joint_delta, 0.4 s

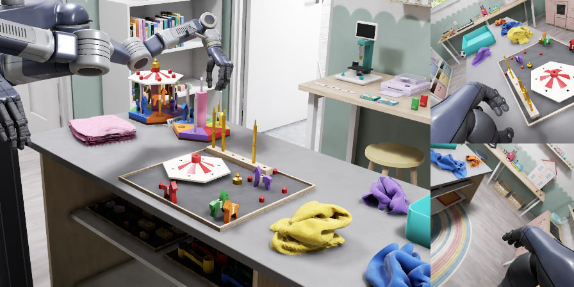R joints 4 106 62 109 -76 -112 -87, 297 -471 386, 1 0 -100, 94 -34 1, 96, tips 15 -12 123, 21 106 124, 4 106 125, -13 107 122, -28 104 102. L joints 73 76 -40 33 80 -105 -64, 388 598 225, -11 -24 -97, -89 46 -1, 27, tips 15 -26 124, 24 -68 125, 6 -68 125, -10 -40 66, -22 -39 59. Torso joints 578. Base. Camera 1046 -1461 816, -28 89 -35, 95 31 2

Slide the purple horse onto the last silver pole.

R500499501502501500498500 L440514361529618414358499t500500500i500501500m500500500r500500499l500500499 T501 B500500500
